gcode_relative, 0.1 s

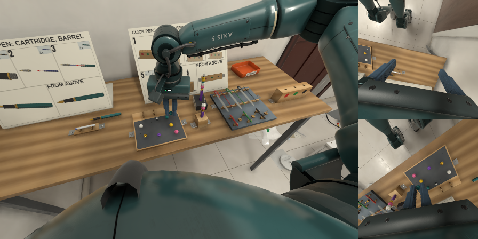R 417 -84 130, 0 0 -100, 34 94 0, 12. L 311 364 288, 0 0 -100, 0 100 0, 110. Base. Head -16 51. Camera 103 -21 477, 61 -18 -77, -28 -96 0

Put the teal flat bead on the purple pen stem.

T1 G91 G1 X3.0 Y-19.8 Z9.2 A0.0 B0.0 C0.0 S0.2
